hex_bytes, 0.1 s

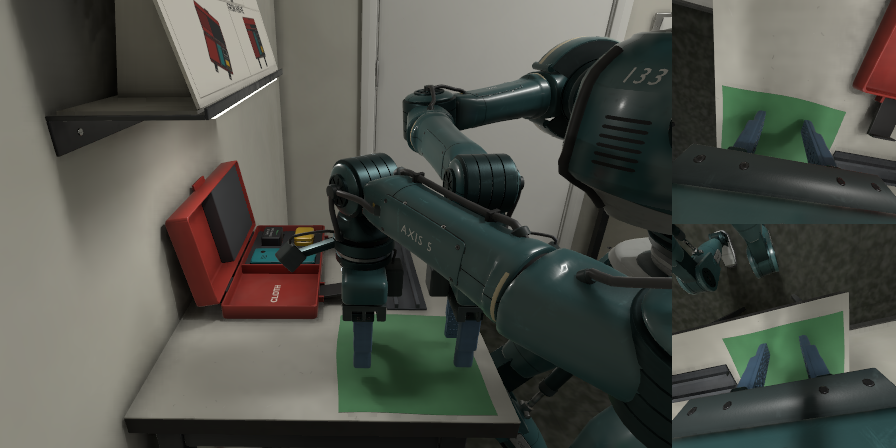R 150 351 409, 0 100 0, -3 0 -100, 42. L 29 353 414, 0 100 0, 3 0 100, 51. Base. Camera 378, 0 42 91, 100 1 0

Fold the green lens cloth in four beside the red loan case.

7FE7FF81E8008008009D88137FB815800800800979800800800
